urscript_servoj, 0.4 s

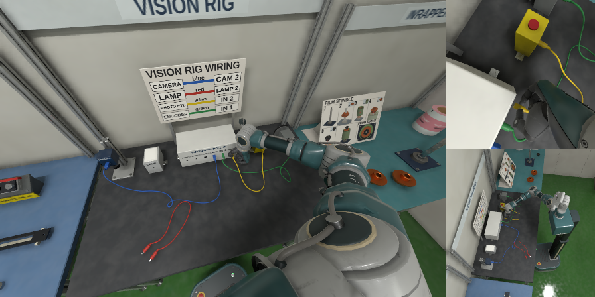R joints 37 57 -56 87 59 -67 141, 537 -312 41, 37 54 -76, -23 -73 -64, 1, tips 18 35 106, 19 56 108, 7 45 63, -10 44 56, -22 42 51. Torso joints 846. Base. Camera 121 -41 713, 57 -30 -77, -47 -88 0
servoj([0.6405, 1.0017, -0.9854, 1.5182, 1.0345, -1.1745, 2.4602])
rq_move(253)
set_thumb([0.018, 0.035, 0.106])
set_index([0.019, 0.056, 0.108])
set_middle([0.007, 0.045, 0.063])
set_ring([-0.010, 0.044, 0.056])
set_little([-0.022, 0.042, 0.051])
set_torso([0.846])
set_base([0.000, 0.000, 0.0000])

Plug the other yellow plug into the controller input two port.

servoj([0.6580, 0.9957, -0.9957, 1.4968, 1.0526, -1.1778, 2.4361])
rq_move(254)
set_thumb([0.019, 0.042, 0.102])
set_index([0.020, 0.049, 0.104])
set_ring([-0.010, 0.044, 0.055])
set_base([0.000, 0.000, 0.0001])
